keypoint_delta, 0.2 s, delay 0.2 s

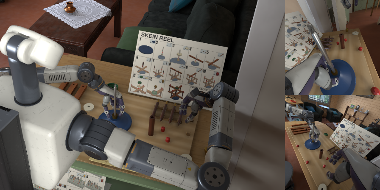R 219 997 1091, -33 94 -8, -25 0 97, 30, tips 14 24 125, 24 69 126, 7 69 125, -10 40 66, -22 39 59. L -58 1150 1252, 9 93 -35, -97 -1 -25, 22, tips 15 -21 124, 15 -73 125, 6 -43 73, -9 -40 63, -21 -39 59. Base. Camera 1928, 4 64 77, 100 -6 0

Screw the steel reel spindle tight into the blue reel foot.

R500500500501500496499500504t500500500i500501500r500500500l501500500 L472501479570500509538500566t500500500i501500500m500500500r500500502l500500501 B500500500
